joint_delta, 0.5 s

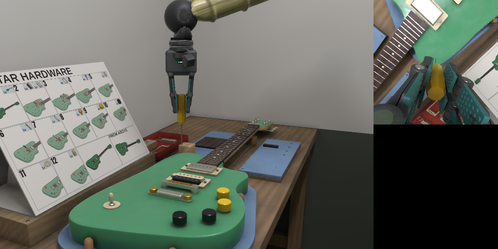R joints 132 41 38 92 -58 -71 102, 801 -341 193, 0 1 -100, 95 32 0, 20. Torso joints 637. Base. Camera 469 568 379, 32 -92 -24, -94 -33 0

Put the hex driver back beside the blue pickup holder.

R463564526437451459122480 B500500500
